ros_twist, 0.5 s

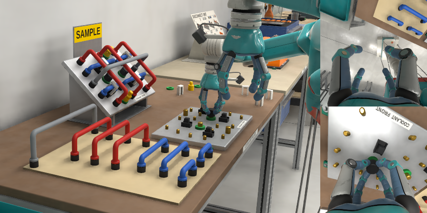R 394 -281 44, 0 1 -100, 70 71 0, 22, tips 0 -19 122, 16 0 122, 0 16 123, -19 0 122. L 397 299 255, 0 -1 -100, 71 -71 0, 70, tips 0 42 123, 41 0 123, 0 -41 123, -41 0 123. Base. Camera 543 1217 477, 1 -96 -27, -100 -2 3

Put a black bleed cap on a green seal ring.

right_twist: {linear: {x: 0.002, y: -0.003, z: 0.000}, angular: {x: -0.02, y: 0.00, z: -0.58}}
right_gripper: {position: 0.007}
right_thumb: {thumb_x: 0.000, thumb_y: 0.000, thumb_z: -0.002}
right_index: {index_x: 0.000, index_y: 0.000, index_z: 0.000}
right_middle: {middle_x: 0.000, middle_y: 0.002, middle_z: 0.000}
right_ring: {ring_x: 0.000, ring_y: 0.000, ring_z: 0.000}
left_twist: {linear: {x: 0.000, y: 0.000, z: 0.000}, angular: {x: 0.00, y: 0.00, z: 0.00}}
left_gripper: {position: 0.070}
left_thumb: {thumb_x: 0.000, thumb_y: 0.000, thumb_z: 0.000}
left_index: {index_x: 0.000, index_y: 0.000, index_z: 0.000}
left_middle: {middle_x: 0.000, middle_y: 0.000, middle_z: 0.000}
left_ring: {ring_x: 0.000, ring_y: 0.000, ring_z: 0.000}
cmd_vel: {linear: {x: 0.000, y: 0.000}, angular: {z: 0.000}}
